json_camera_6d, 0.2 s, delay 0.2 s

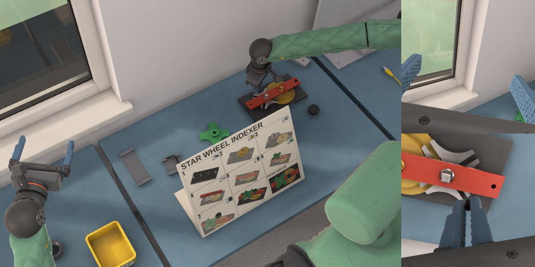R 209 -166 1950, 1 54 84, -53 72 -45, 8. L -383 26 1310, 6 -80 60, 99 10 4, 110. Base. Camera 1647, -1 -54 -84
{"right": {"position": [0.209, -0.166, 1.950], "rotation": [0.850, 0.439, -0.291, -0.527, 0.720, -0.452], "gripper": 0.008}, "left": {"position": [-0.383, 0.026, 1.310], "rotation": [0.092, -0.593, -0.800, 0.994, 0.103, 0.038], "gripper": 0.110}, "base": [0.000, 0.000, 0.000]}

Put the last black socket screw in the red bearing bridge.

{"right": {"position": [0.188, -0.129, 1.952], "rotation": [0.903, 0.357, -0.240, -0.430, 0.762, -0.483], "gripper": 0.000}, "left": {"position": [-0.382, 0.026, 1.310], "rotation": [0.093, -0.593, -0.800, 0.994, 0.104, 0.038], "gripper": 0.110}, "base": [0.000, 0.000, 0.000]}
